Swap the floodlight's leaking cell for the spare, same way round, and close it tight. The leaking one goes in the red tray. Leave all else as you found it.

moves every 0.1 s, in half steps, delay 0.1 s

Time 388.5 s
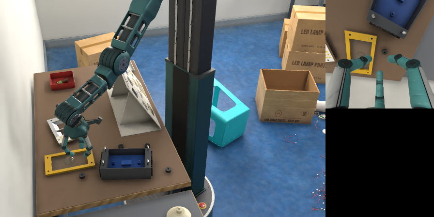C536 R416751521499600499504499400043t500470653i526515652m474515652e452670554

R495504518504388500500
R486508537502394499500
R469516573500430500500
R455524605499476503500
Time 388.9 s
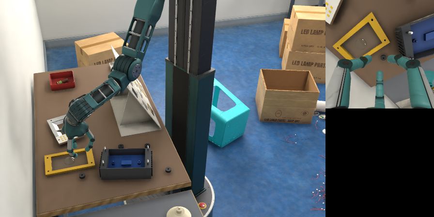C536 R414753526501600501572500431043t500470653i526515652m474515652e463683565

R447528622498510501500
R447530622500526500500
R448528619500532500500
R451528616501534502500
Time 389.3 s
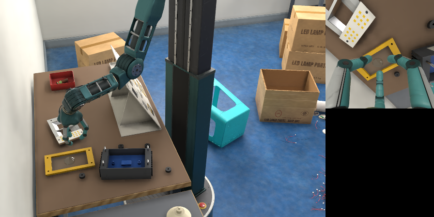C536 R403758551501600500567500426043t500470653i526515652m474515652e464690579

R460522597501528502500
R471516572501520502500
R482508539501512502500
R493502514
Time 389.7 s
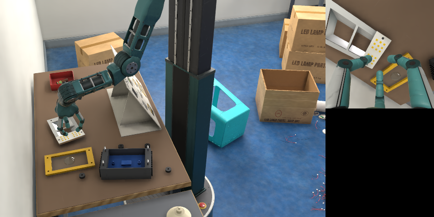C536 R395763570500600500553500415043t500470653i526515652m474515652e460690587

hold
hold
R501508497t500499500i501501500m498501500
R501518497t500493500i506504500m494504500
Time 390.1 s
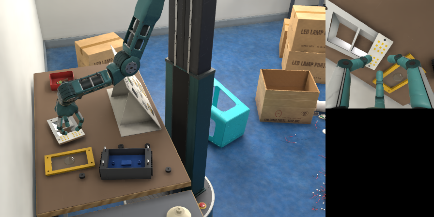C536 R395763570500600500552500414044t500470653i526515652m474515652e460690587

R500522500t500488500i511506500m489506500
R500520500t500485500i514508500m487508500
R500520500
R501520497
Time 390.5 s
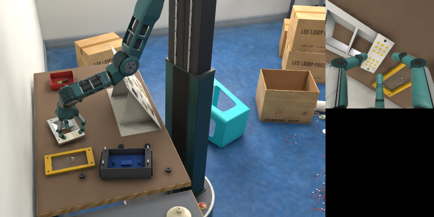C536 R395767570500600500552500415071t500456653i538522652m462522653e459690586

R502524499i502501500
R500528500
R500532500
R500530500
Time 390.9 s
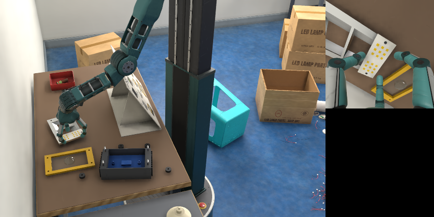C536 R395773570500600500552500415078t500453653i541524652m459524652e457689585

R500520500
hold
R500500500
hold
